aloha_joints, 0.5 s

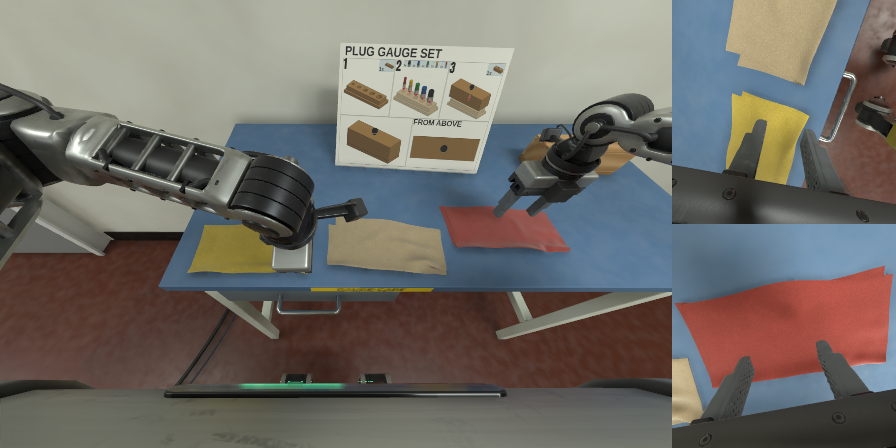R joints 92 72 -105 97 -91 76 24, 425 -400 932, 1 -1 -100, 2 -100 1, 65. L joints 84 26 -96 134 64 -93 17, 317 57 962, 30 0 -95, -95 0 -30, 36. Torso joints 454. Base. Head 0 54. Camera 113 0 1317, 58 0 -81, 0 -100 0
[1.467, 0.461, -1.676, 2.331, 1.113, -1.618, 0.304, 0.33, 1.610, 1.257, -1.840, 1.694, -1.596, 1.335, 0.418, 0.59, 0.454, 0.000, 0.000, 0.000, -0.002, 0.949]

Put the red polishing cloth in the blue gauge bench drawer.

[1.465, 0.475, -1.681, 2.342, 1.106, -1.616, 0.302, 0.33, 1.619, 1.246, -1.861, 1.650, -1.578, 1.324, 0.441, 0.59, 0.457, 0.000, 0.000, 0.000, -0.005, 0.948]
